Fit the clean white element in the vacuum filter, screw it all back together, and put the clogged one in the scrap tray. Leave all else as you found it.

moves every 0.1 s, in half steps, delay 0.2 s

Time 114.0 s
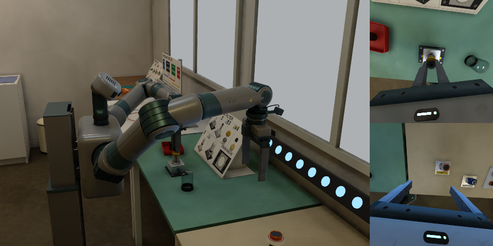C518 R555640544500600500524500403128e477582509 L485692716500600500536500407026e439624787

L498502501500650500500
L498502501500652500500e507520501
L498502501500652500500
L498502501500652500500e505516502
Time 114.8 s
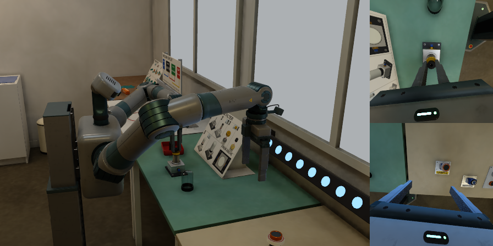C518 R555640544500600500524500403128e477582509 L485692716500600500404500471026e441630788

L498502501500652500500
L498502501500650500500e505518502
L498502501500652500500
L498502501500652500500
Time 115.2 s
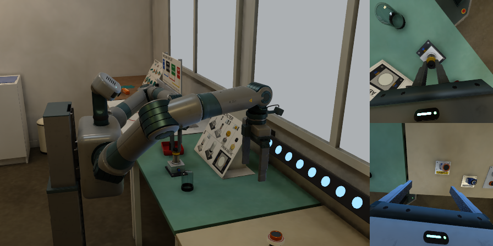C518 R555640544500600500524500403128e477582509 L485692716500600500419500559026e441633788

L500502500500652500500e508514498
L500502500500650500500
L500502500500650500500
L500502500500652500500
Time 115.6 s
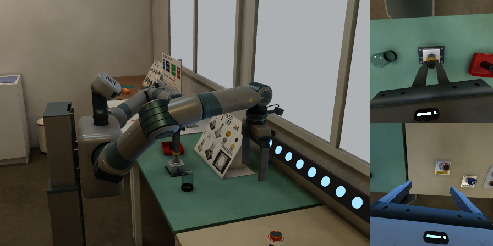C518 R555640544500600500524500403128e477582509 L485692716500600500478500598026e442635788

L500504500500652500500e508518498
L500504500500644500500
L500502500500606500500
hold
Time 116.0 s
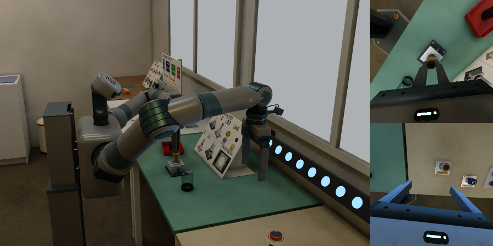C518 R555640544500600500524500403128e477582509 L485692716500600500556500583026e443638788

L499502498500526500500
hold
hold
hold
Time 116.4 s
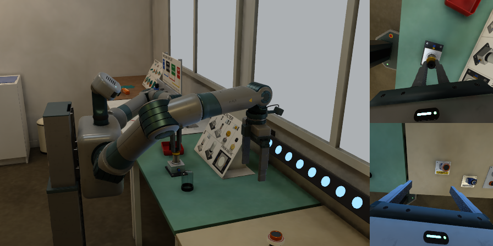C518 R555640544500600500524500403128e477582509 L485692716500600500575500566026e443638788

L499502498500500500511
L499502498500492500500
L497500499500456500500
L498498501500412500500e499488498
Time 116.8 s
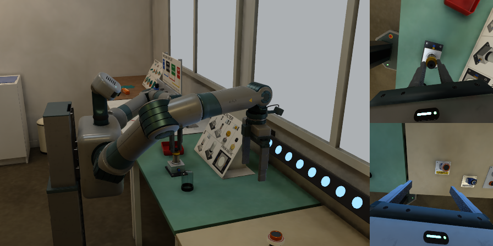C518 R555640544500600500523500403128e477582509 L485693716500600500575500566037e443639788

L498498501500378500500
L498498501500360500500
L497498499500354500500e496482500
L497498499500352500500
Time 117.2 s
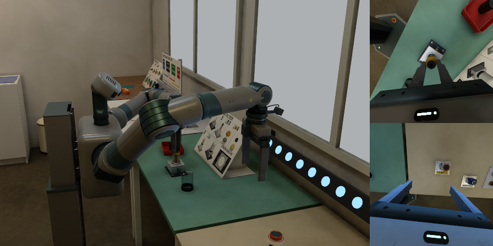C518 R555640544500600500523500403128e477582509 L485692716500600500519500598037e443637788

L498498501500352500500
L498498501500352500500e494484501
L498498501499354498500
L498498501499354498500
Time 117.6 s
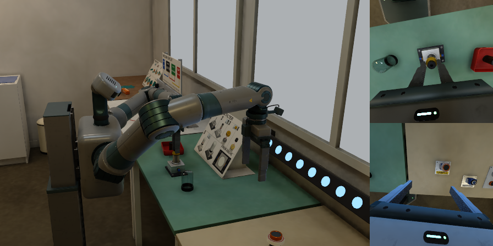C518 R555640544500600500523500403128e477582509 L485692716499600500442499582037e442634788

L497498499499352498500e495482498
L497498499500352500500
L497498499500352500500
L498498501500352500500e496482497
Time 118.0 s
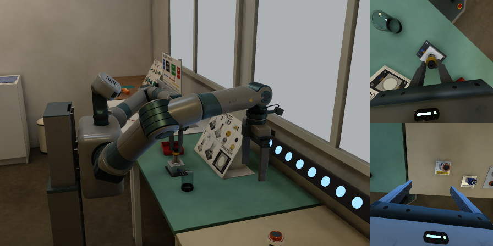C518 R555640544500600500524500403128e477582509 L485692716500600500403500524037e441631788

L500498500500352500500
L500498500500352500500
L497498499500354500500e496482497
L497498499500354500500
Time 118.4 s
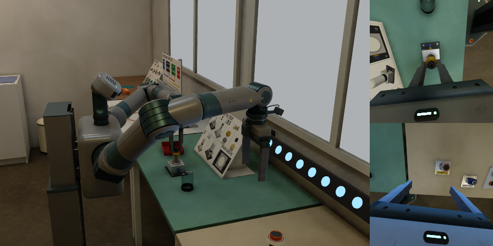C518 R555640544500600500523500403128e477582509 L485692716500600500416500446037e440629788

L497498499499352498500
L498498501500352500500e496482497
L498498501500352500500
L498496501500352500500
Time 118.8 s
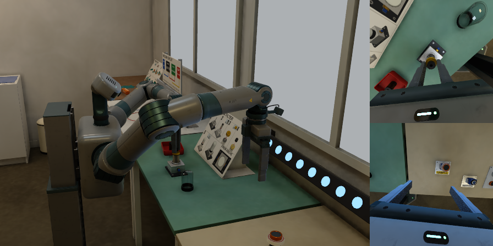C518 R555640544500600500523500403128e477582509 L485692716500600500481500402037e439626788

L497498499502352499500e498478496
L498498501502352499500
L498498501500352500500
L498498501500358500500e497480495
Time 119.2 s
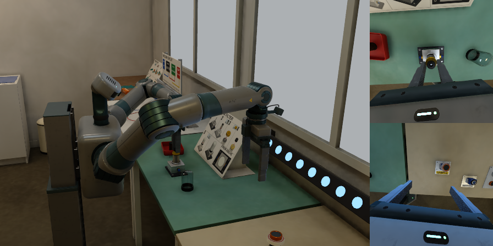C518 R555640544500600500524500403128e477582509 L485692716500600500558500419037e439623787

L497498499500386500500
L497498499500420500463
L497498499500456500500
L500498500500488500500
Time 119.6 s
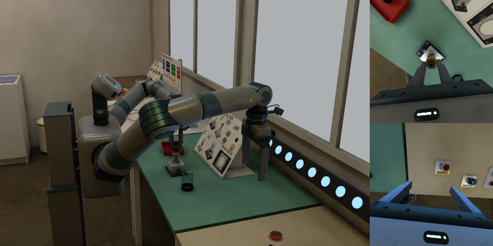C518 R555640544500600500524500403128e477582509 L485692716500600500597500476026e438620787

L500498500500540500500
L500498500500590500500
L500498500500626500500e506518504
L500498500500642500500
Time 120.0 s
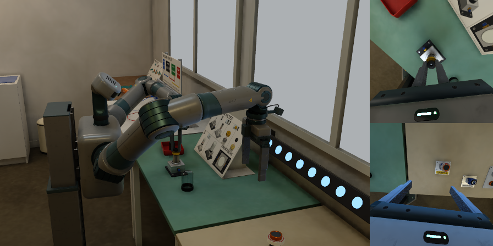C518 R555640544500600500524500403128e477582509 L485692716500600500589500455026e438621787

L500498500500648500500e504516504
L500498500500652500500
L500498500500652500500
L500498500500652500500e507518501
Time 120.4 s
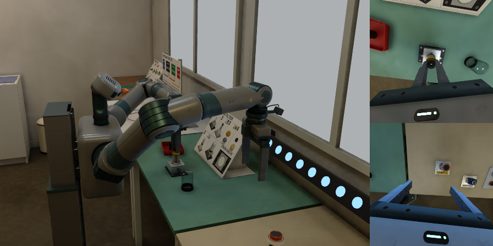C518 R555640544500600500524500403128e477582509 L485692716500600500539500408026e439624787

L500498500500652500500
L499498498500654500500
L499498498500654500500e504518504
L499498498500652500500
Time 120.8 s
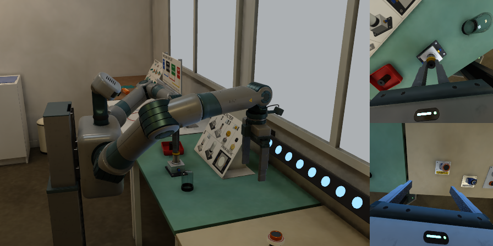C518 R555640544500600500523500403128e477582509 L485692716500600500459500409026e440627788

L499498498500652500500
L499498498500652500500e507518501
L499498498500652500500
L499498498500652500500e507516501
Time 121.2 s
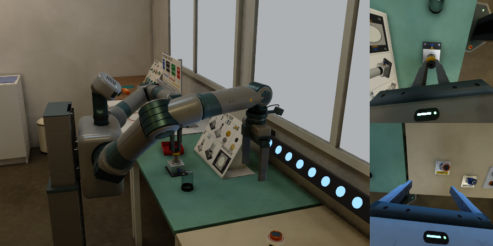C518 R555640544500600500523500403128e477582509 L485692716500600500405500469026e441630788

L499498498500652500500
L499498498500652500500e510516497
L499498498500652500500
L499498498500652500500e508516498
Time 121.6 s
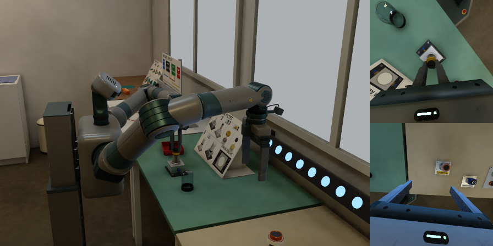C518 R555640544500600500524500403128e477582509 L485692716500600500413500549026e441632788

L499498498500652500500
L499500498500654500500
L497500499500652500500e508518498
L497500499500652500500
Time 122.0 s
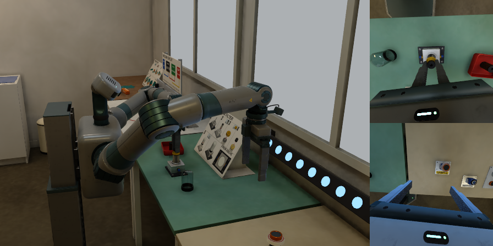C518 R555640544500600500523500403128e477582509 L485692716500600500477500597026e442635788

L497500499500652500500e506516499
L497500499500644500500
L497498499500606500500
hold
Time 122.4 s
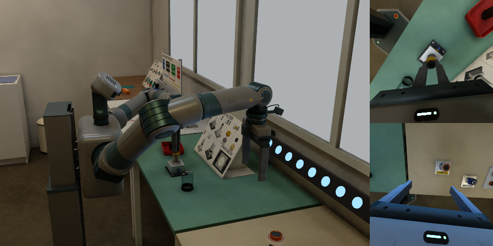C518 R555640544500600500523500403128e477582509 L485692716500600500556500583026e443638788

hold
hold
hold
hold
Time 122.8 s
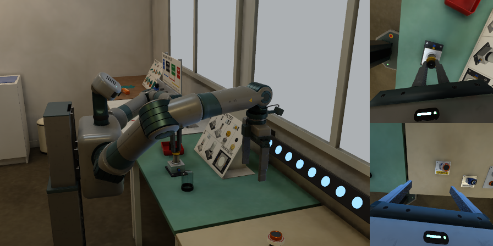C518 R555640544500600500523500403128e477582509 L485692716500600500576500565026e443639788

L498498501500500500511
L498498501500492500500
L498498501500454500500e499490498
L498500501500410500500
L500500500500376500500
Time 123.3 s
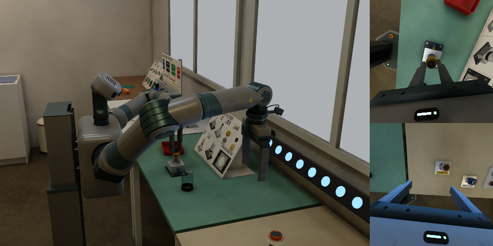C518 R555640544500600500524500403128e477582509 L485692716500600500574500567037e443639788

L497500499500362500500e497484499
L497498499500356500500
L497498499500354500500
L497498499500352500500e496482500
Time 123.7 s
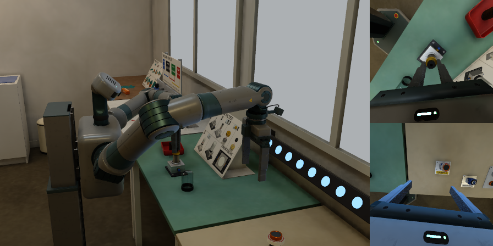C518 R555640544500600500524500403128e477582509 L485692716500600500510500600037e443636788

L498498501500352500500
L498498501500352500500
L498498501500352500500e494484501
L500498500500352500500
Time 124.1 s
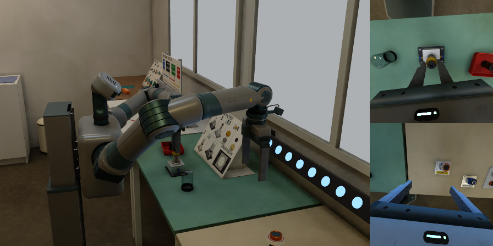C518 R555640544500600500524500403128e477582509 L485692716500600500442500582037e442633788

L500498500500352500500
L497498499500352500500e496486500
L497498499500352500500
L497498499499354498500e493482499
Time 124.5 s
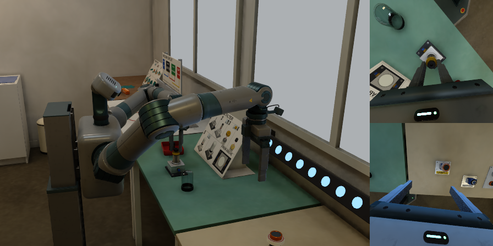C518 R555640544500600500523500403128e477582509 L485692716499600500401499514037e441631788

L497500499499354498500
L498498501500352500500e495480498
L498498501500352500500
L500498500500352500500
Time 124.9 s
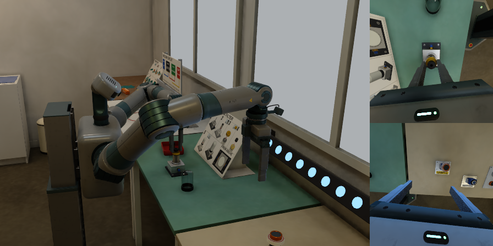C518 R555640544500600500524500403128e477582509 L485692716500600499421500438037e440628788

L498498501500352500500e497480495
L498500501500352500500
L498498501500352500500
L497498499500352500500e499480494
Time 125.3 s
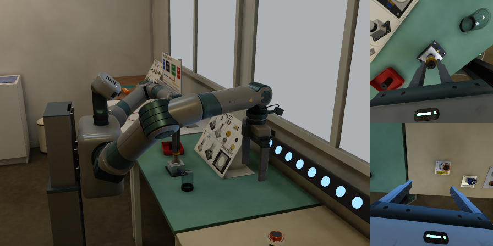C518 R555640544500600500523500403128e477582509 L485692716500600500491500400037e439625788

L497498499500354500500
L497498499502354499500
L497498499500358500500e499480494
L498498501500386500500
